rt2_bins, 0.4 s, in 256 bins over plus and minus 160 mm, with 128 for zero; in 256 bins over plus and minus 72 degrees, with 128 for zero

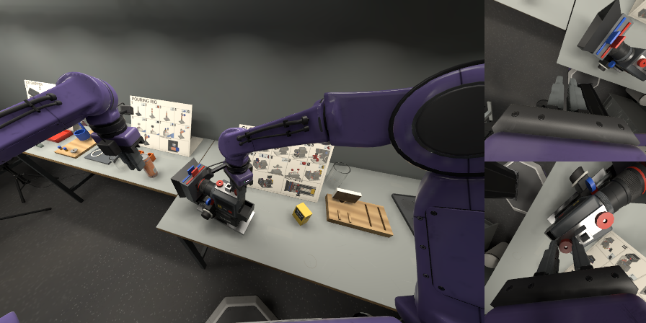R 449 -3 1071, -1 0 -100, 86 51 0, 28. L 479 300 1186, 0 0 -100, -18 -98 0, 12. Base. Camera 131 -3 1537, 70 -3 -71, -4 -100 0

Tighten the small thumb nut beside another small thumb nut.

0 128 127 148 128 127 130 178 128 128 128 128 128 128 221 128 128 128
